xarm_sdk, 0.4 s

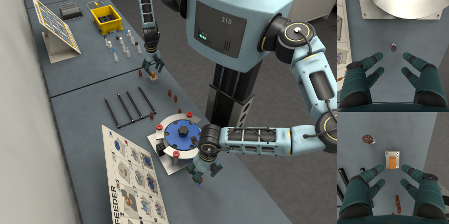R 85 -387 928, -1 0 -100, -95 31 1, 35, tips 19 -26 131, 19 26 131, -19 25 131, -19 -26 131. L 390 208 964, 0 0 -100, -95 31 0, 40, tips 19 28 131, 19 -29 131, -19 -28 131, -19 28 131. Base. Camera 742 396 1753, -46 -47 -76, -70 71 -2
right.set_servo_cartesian([85.0, -387.3, 927.6, 179.5, 0.0, -107.9])
right.set_gripper_position(269)
right.move_thumb(18.8, -25.8, 131.1)
right.move_index(18.6, 25.8, 130.8)
right.move_middle(-18.6, 25.5, 130.8)
right.move_ring(-18.6, -25.9, 130.8)
left.set_servo_cartesian([390.4, 207.7, 964.3, -180.0, 0.0, -108.1])
left.set_gripper_position(308)
left.move_thumb(18.9, 28.2, 131.4)
left.move_index(18.6, -28.5, 131.1)
left.move_middle(-18.6, -27.8, 130.7)
left.move_ring(-18.6, 27.8, 130.9)
base.move(0.0, 0.0, 0.0)

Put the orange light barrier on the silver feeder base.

right.set_servo_cartesian([85.4, -385.7, 922.8, 179.9, 0.3, -108.4])
right.set_gripper_position(271)
right.move_thumb(18.7, -25.6, 131.4)
right.move_index(18.6, 26.0, 130.9)
right.move_middle(-18.6, 25.8, 130.9)
right.move_ring(-18.6, -25.5, 131.0)
left.set_servo_cartesian([390.4, 207.6, 964.3, -179.9, -0.1, -108.1])
left.set_gripper_position(307)
left.move_thumb(18.7, 28.0, 130.9)
left.move_middle(-18.6, -28.1, 130.7)
left.move_ring(-18.6, 27.6, 130.8)
